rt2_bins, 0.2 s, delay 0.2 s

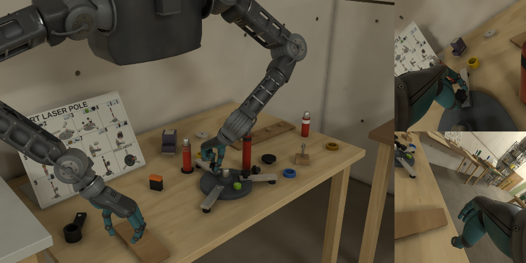R 300 -308 122, 0 0 -100, 75 67 0, 48, tips 15 15 124, 21 78 126, 4 78 125, -12 79 121. L 98 171 50, 0 0 -100, 97 24 0, 7, tips 0 -30 124, 31 -59 125, 7 -44 70, -10 -42 61. Base. Camera 1099 -698 805, -71 56 -42, 63 78 -2

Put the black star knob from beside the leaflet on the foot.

0 128 128 128 128 128 128 128 128 128 128 128 128 128 128 128 128 128 128 128 128 128 128 128 128 128 210 136 133 128 122 123 128 128 128 128 128 128 128 128 128 128
